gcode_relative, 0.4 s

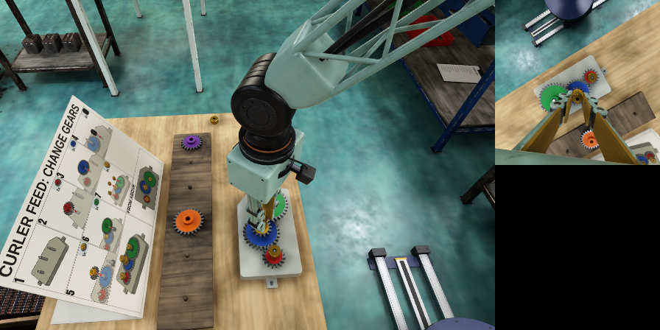R 757 -347 106, 0 0 -100, 62 78 0, 25. Base. Camera 808 -12 719, -3 -62 -78, -100 6 -1

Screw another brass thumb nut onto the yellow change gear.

G91 G1 X-0.5 Y0.8 Z-5.0 A0.0 B0.0 C0.0 S16.3
